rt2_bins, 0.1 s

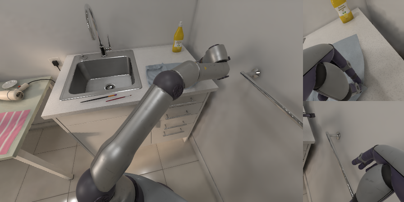R 395 -242 1225, 0 0 -100, 98 -20 0, 106, tips 16 -12 136, 28 115 137, 5 116 138, -18 116 134. L 716 66 955, 10 -12 -99, -69 -72 2, 0, tips 17 -42 137, 23 -55 138, 6 -36 92, -11 -28 70. Head 27 49. Camera 40 35 1442, 59 30 -75, 45 -89 0

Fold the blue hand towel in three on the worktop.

0 128 128 128 128 128 128 0 128 128 128 128 128 128 128 128 128 128 128 128 128 130 130 127 128 128 254 128 128 128 128 128 128 128 128 128 128 128 128 128 128
